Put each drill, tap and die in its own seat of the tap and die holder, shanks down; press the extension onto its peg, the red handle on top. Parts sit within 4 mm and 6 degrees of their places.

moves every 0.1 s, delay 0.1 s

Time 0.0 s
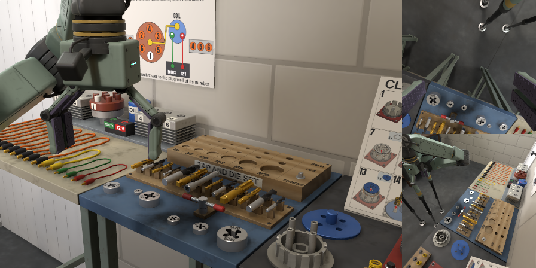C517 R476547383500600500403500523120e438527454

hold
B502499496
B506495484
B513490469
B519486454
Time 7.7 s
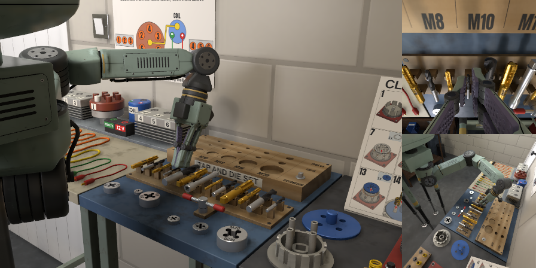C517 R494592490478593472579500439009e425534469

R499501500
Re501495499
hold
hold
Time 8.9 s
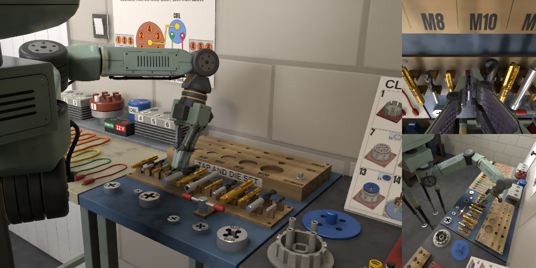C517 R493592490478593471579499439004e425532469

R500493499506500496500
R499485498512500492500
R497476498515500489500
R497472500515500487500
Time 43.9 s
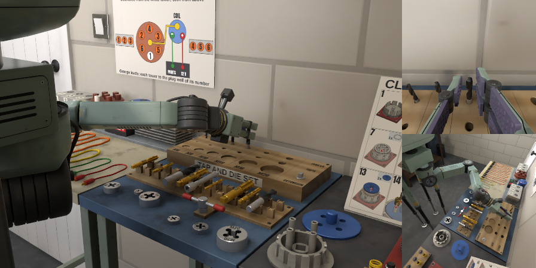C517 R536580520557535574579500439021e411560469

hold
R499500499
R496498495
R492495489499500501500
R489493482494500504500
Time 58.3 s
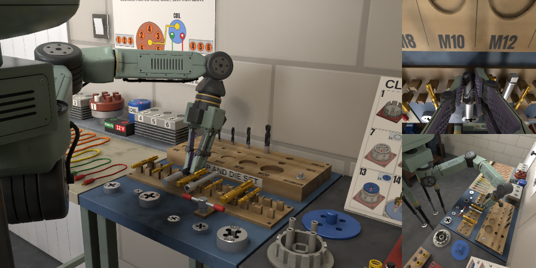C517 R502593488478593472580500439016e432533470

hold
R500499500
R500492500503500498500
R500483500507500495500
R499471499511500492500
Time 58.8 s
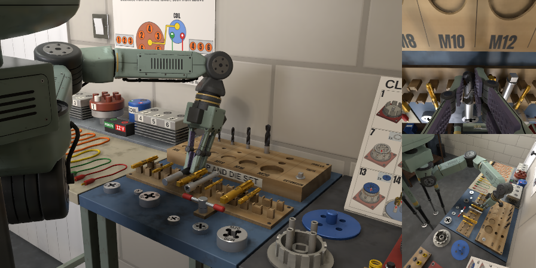C517 R502593488479594473580500439016e431532470

R501465499513500490500
R508464501513500489500e481484489
R518467503514500489500e490497496
R529475505514500489500e500500500
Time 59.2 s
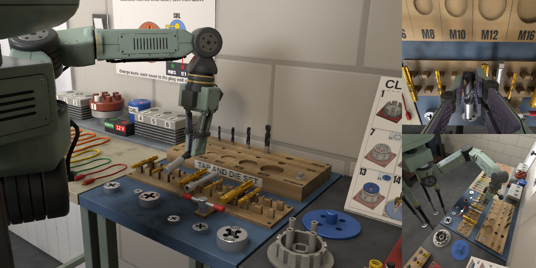C517 R504578489495600493580500439016e421524465

R536483507514500489500e508506505
R540485506514501489500e512509507
R541486505514500489500e514506506
R541486505514500489500e514503504
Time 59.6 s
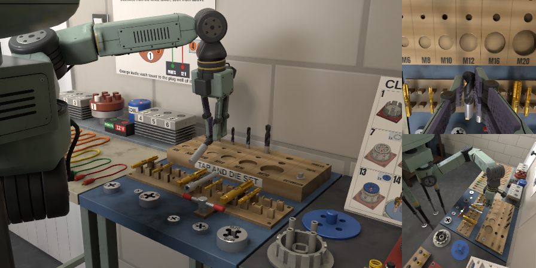C517 R519570491510599514579500439016e426527467

R540487505514500489500e514508506
R539488505514501488500e514509506
R538489505514500488500e513504504
R538490504515500488500
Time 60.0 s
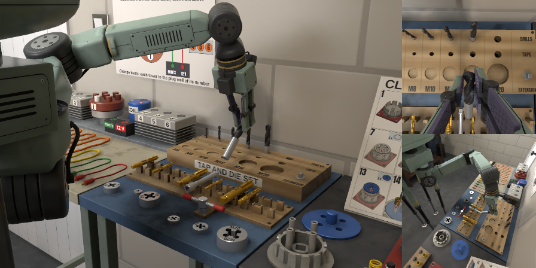C517 R533566493523592531579500439016e431529469

R537492503515500489500
R536493504514500489500
R535493506514500489500
R530495509515500489500
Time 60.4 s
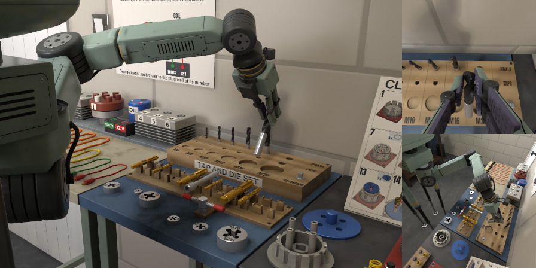C517 R551562496539577551580500440016e439528470

R524497511515501489500
R517499512514501489500
R513501512514500489500
R508505509515500488500
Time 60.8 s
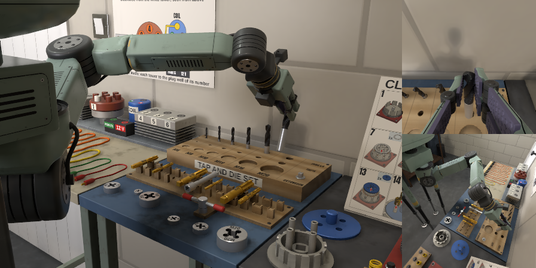C517 R559561499548561563579500439016e440530470

R504508505514500489500
R500511501511500491500
R499512499507500494500e496505501
R499511499
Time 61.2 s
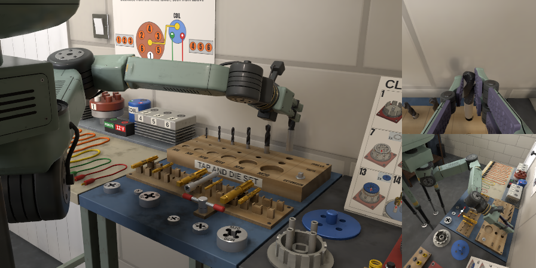C517 R562564502556538573579500439016e438537472

R499507500501500500500
hold
hold
R500500500
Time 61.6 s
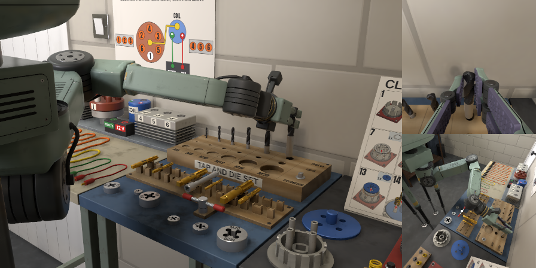C517 R562567502557536574579500439016e438537472

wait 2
R500501499
R501503498
R501507499
R501508500
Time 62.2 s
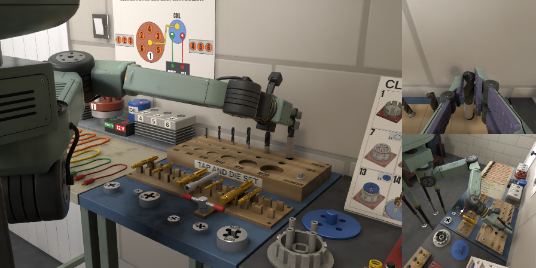C517 R562568501557536574579500439016e438538473

R500506500
hold
hold
hold
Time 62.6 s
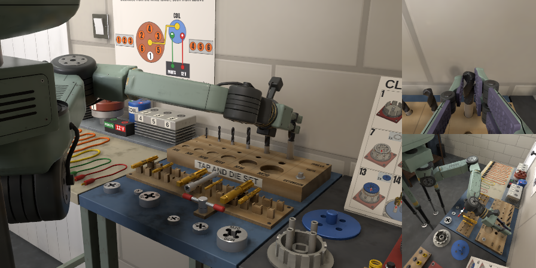C517 R562570501557536574579500439016e439539473

R499505500
R499510500
R499512500
R500510500
R500506500
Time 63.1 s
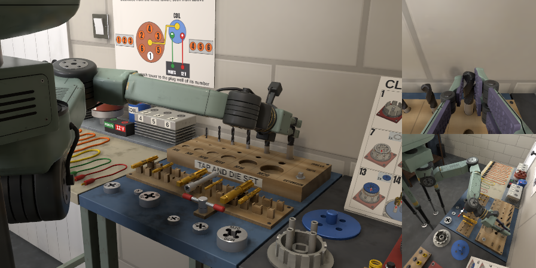C517 R562573501557536574579500439016e439542473

R500503500500500500514
R500501499500500500512
hold
R500500500
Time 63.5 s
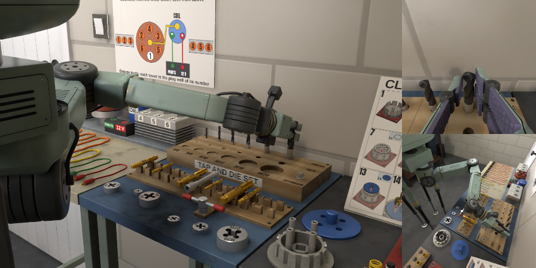C517 R562575501557536574579500439022e439543474

Re501495499
hold
R499500499
R496498495
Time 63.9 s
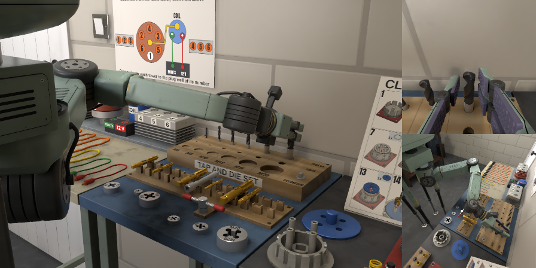C517 R562575501557536574579500439028e439541474

R492496491
R488494486495500504500
R485495482489500508481
R483496481486500511500
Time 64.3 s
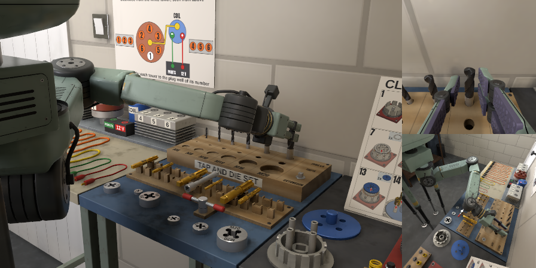C517 R558573497556541572579500439028e436537472

R481498483485500513500
R479500484483500513500
R478502485483500513500
R477504487483500513500
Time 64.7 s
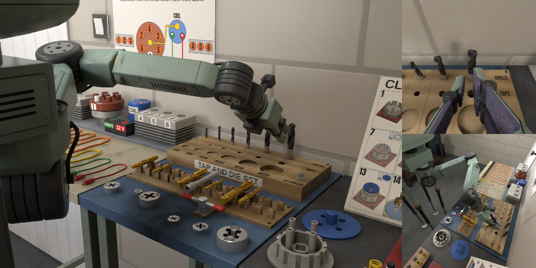C517 R551573490548562562579500439009e433532470

R477505488483500513500
R477505488483500514500
R477504487483500514500
R477504487483500513500
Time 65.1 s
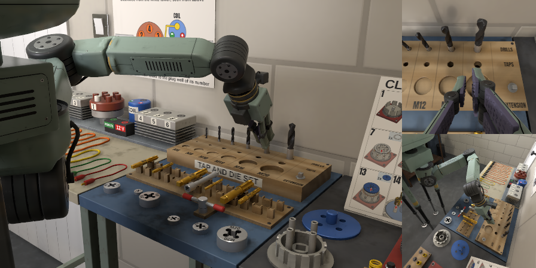C517 R541574485535582545579500439009e431529469

R476504487483499513500
R476505488483500513500
R477504488483500513500
R477505488483500513500
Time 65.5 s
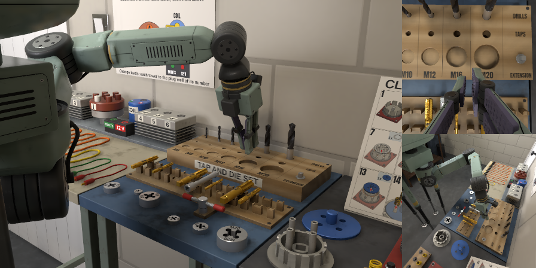C517 R531576479517596521579499439009e431529469

R477507488484500514500
R478512488484500514500
R481515489484500514500
R486518492483500513500
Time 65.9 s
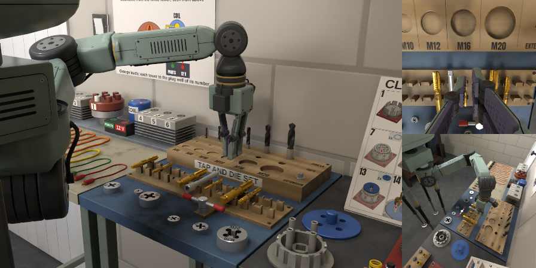C517 R521580474498600498579500439009e433531470

R491518495484500513500
R496515497486500512500e521505503
R498511498488500510500e520496500
R499505499492499506500e513495499
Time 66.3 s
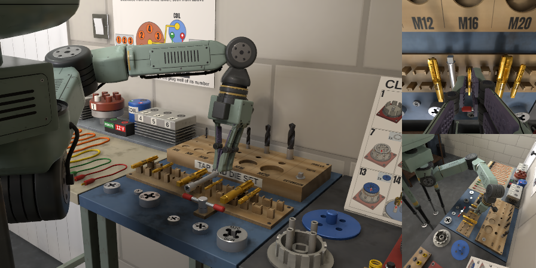C517 R518586472483596478579500439009e439534472

hold
R500500500500500500500
hold
R500501500
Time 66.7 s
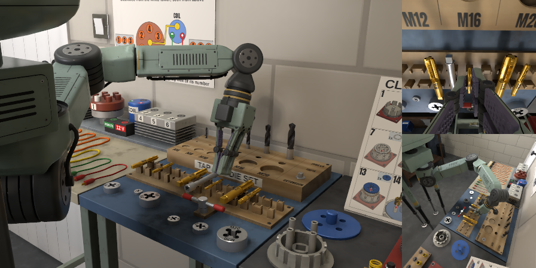C517 R518587471478593471579500439009e442533472

R500504500
R500507500
R501508500
R501508500
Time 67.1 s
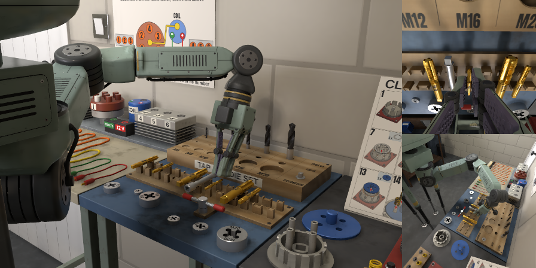C517 R518589471478593472579500439009e442534472

R500507500
R500506500
hold
R500501500
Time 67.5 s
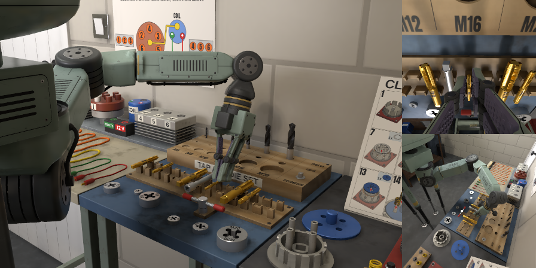C517 R518592471478593472579500439009e442535472

R500501500500500500491
hold
hold
R500500499
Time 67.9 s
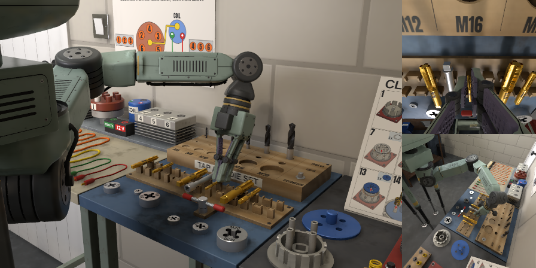C517 R518592471478593472579500439006e442535472

hold
hold
R501500499
hold
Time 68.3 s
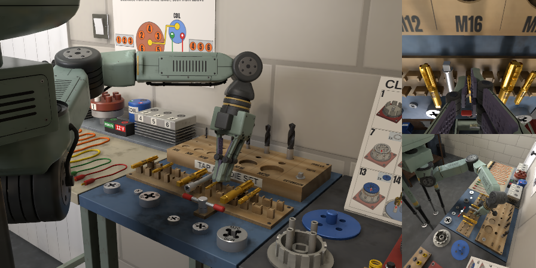C517 R518592471478593472579500439005e442535472

hold
hold
R499494499504500497500
R498487499508500494500
R497477499512500491500
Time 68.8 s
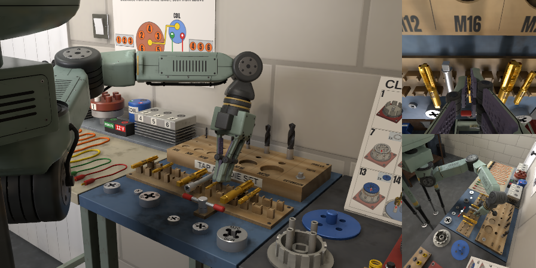C517 R518591471480594473579500439005e441534472

R497471501514500489500
R494470509515500488500
R490474519515500488500
R487481530515500488500e463499491
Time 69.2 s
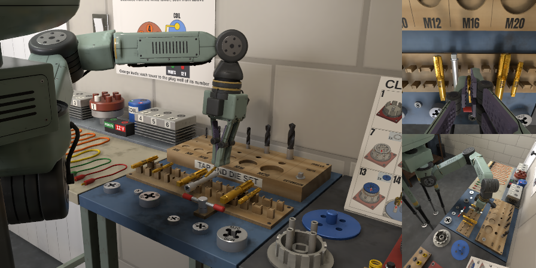C517 R516581472494600493579500439005e430526468

R485489537515500488500e463517497
R483492542515500488500e462521496
R482493545515500488500e462518492
R481494546516500488500
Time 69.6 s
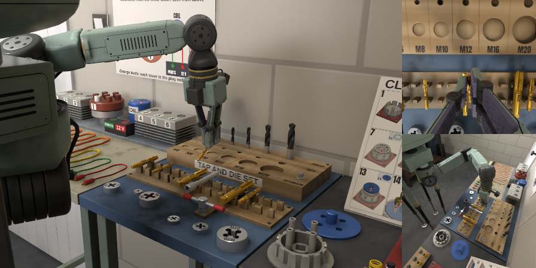C517 R510574486511598514579500439005e415530465

R482496545516500488500
R482496546516500488500
R482495546516500487500
R483495544516500487500
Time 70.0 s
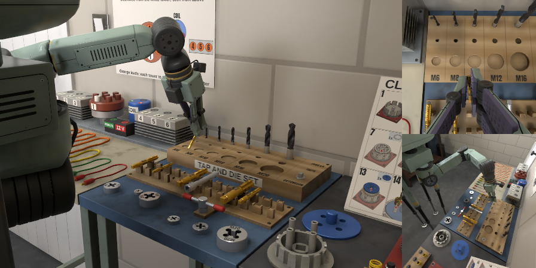C517 R502572505527589535579500439005e401537460

R486496542516500487500
R493498538516500488500
R500500532516500488500
R507502525516500488500
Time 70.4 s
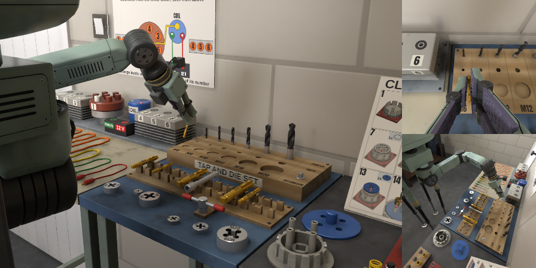C517 R497570523542573554579500439005e390547456

R511503519516500487500
R511507514516500487500
R509510509515500488500
R505514504512500490500
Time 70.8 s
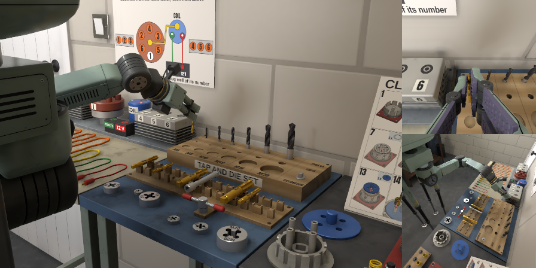C517 R500571532553551568579500439005e387561454

R503515501509500493500
R501513500
R501508500
R501504501
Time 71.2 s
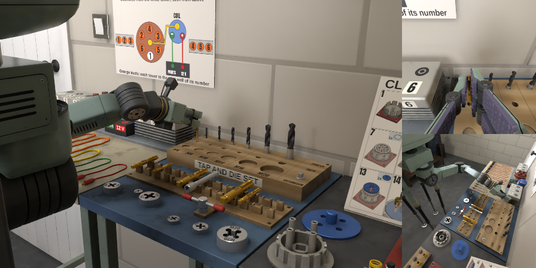C517 R501577533557536574579500439005e386576451

hold
R500501500
hold
hold
hold
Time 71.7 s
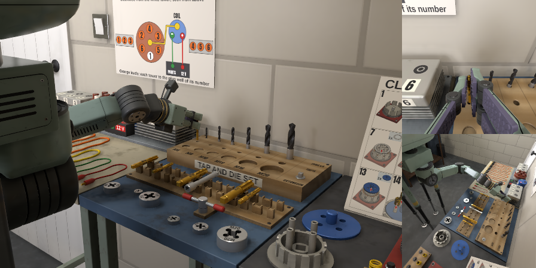C517 R501578533557536574579500439005e386577451

R500501500
R500502500501500500500
R500506500
R501508500
R501506500
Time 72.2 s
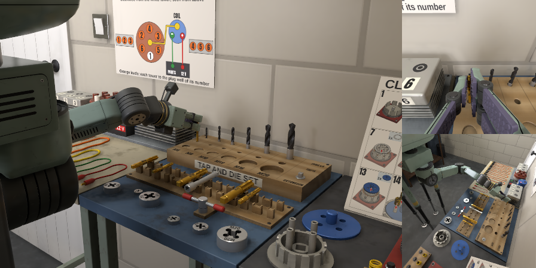C517 R501579533557535574579501439005e386578451

R500503500
hold
hold
R500506500
R500512500e500506498
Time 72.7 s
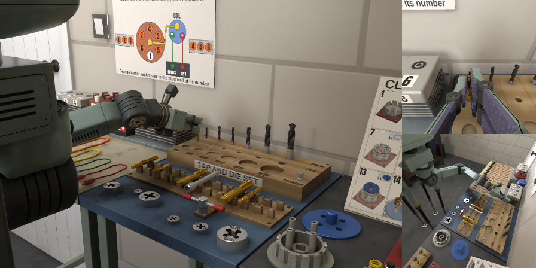C517 R501581533557535574579501439005e387580450

R500514501e500509497
R500511501e499508497
R500507500e500505498
R500504500500500500514e500502499
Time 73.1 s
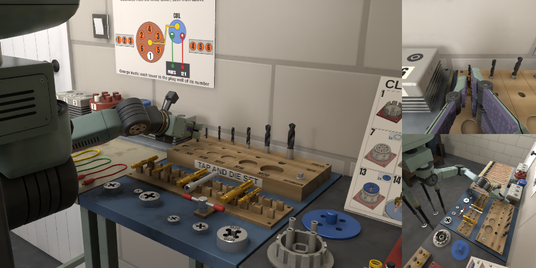C517 R501585533557535574579501439005e387583449

R500501500500500500511
hold
R500500500
hold
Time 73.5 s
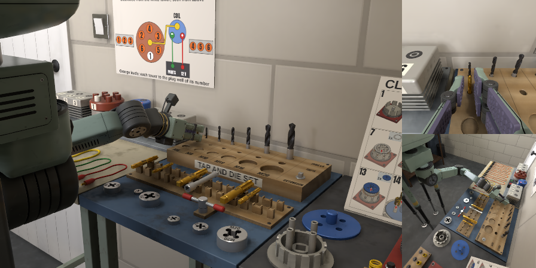C517 R501586533557535574579501439017e387583449

hold
R499499499
R496497495
R492495490499500500500
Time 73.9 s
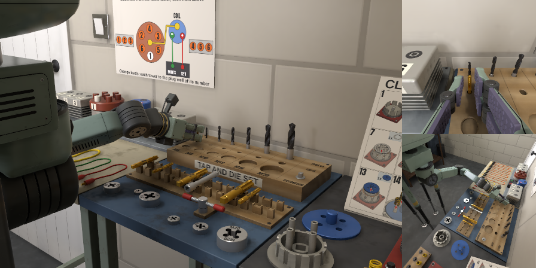C517 R501586533557535574579501439017e387583449

R490495487494500504500
R489495486489500508495e490459503
R490495485486500511500
R491496484484500513500
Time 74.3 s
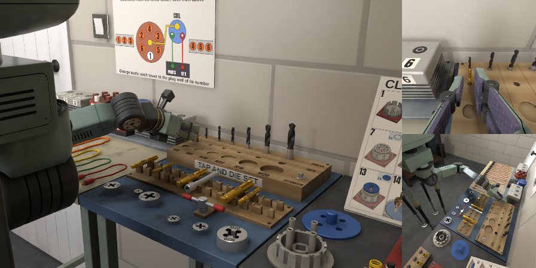C517 R497584528555544571579500439017e383575448

R492496483483500513500
R493497483484500513500
R494497483484500513500
R495497482483500513500
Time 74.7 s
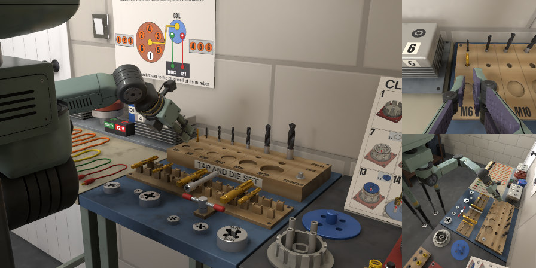C517 R494583520543570557579501439012e385553452

R495498482483500513500
R495498481483500513500
R496497481483500513500
R496497481483500513500
